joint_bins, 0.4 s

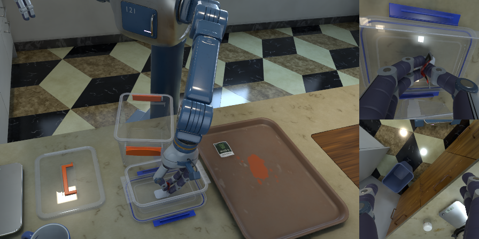R joints 161 0 76 0 -84 -90, 548 -225 316, 0 0 -100, 0 100 0, 126, tips 0 -75 146, 12 74 147, -12 74 147. L joints 114 22 42 1 -65 118, 704 409 40, 13 -12 -98, 74 -65 18, 0, tips 0 14 143, 12 1 146, -12 2 146. Torso joints 650. Camera 1188 601 723, -71 -27 -65, -42 90 8

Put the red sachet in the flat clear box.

128 128 127 128 128 128 255 128 128 128 128 128 128 128 128 128 123 127 125 130 130 127 44 128 147 133 128 103 133 128 103 133 128
